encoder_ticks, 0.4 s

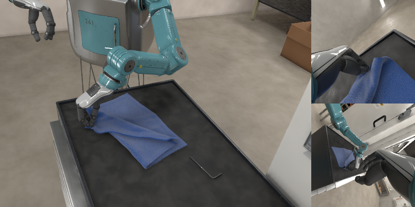R joints 138 29 -121 100 -27 19 122, 537 17 1098, 35 31 -88, 4 94 34, 32, tips 15 23 124, 21 70 126, 4 70 125. L joints 65 33 -35 80 58 -76 -10, 641 230 898, 1 0 -100, -82 57 -1, 0, tips 13 -43 124, 21 -47 124, 5 -48 125. Torso joints 238. Camera 1237 609 1488, -77 -22 -59, -33 94 8
3621,2375,673,3187,1737,2259,3440,32,15,23,124,21,70,126,4,70,125,2783,2423,1651,2960,2709,1187,1935,0,13,-43,124,21,-47,124,5,-48,125,238

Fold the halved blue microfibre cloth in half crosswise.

3622,2375,673,3187,1737,2259,3441,32,15,23,124,21,70,126,4,70,125,2791,2425,1653,2968,2712,1175,1942,0,19,-69,112,19,-30,116,5,-40,121,238
